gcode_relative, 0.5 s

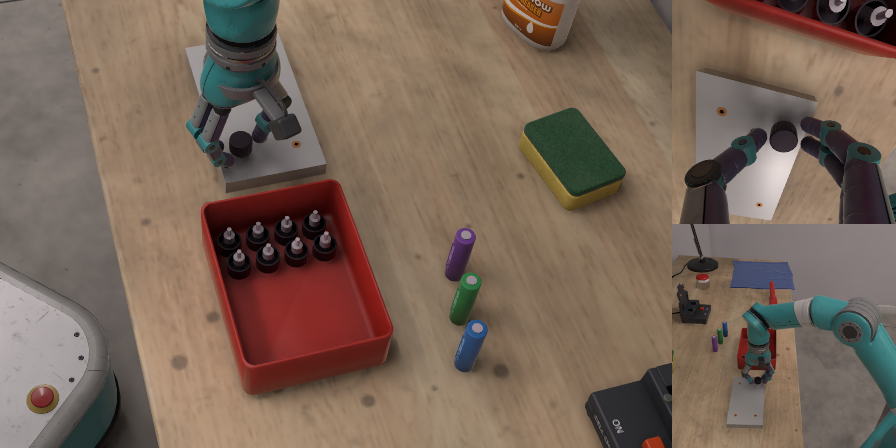R 171 -440 38, 0 0 -100, -89 46 0, 27, tips 0 -21 123, 10 20 123, -10 20 123. Camera -379 -769 832, 53 21 -82, 47 -88 8

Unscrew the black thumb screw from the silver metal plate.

G91 G1 X0.4 Y0.0 Z0.4 A0.0 B-0.1 C-52.6 S27.3
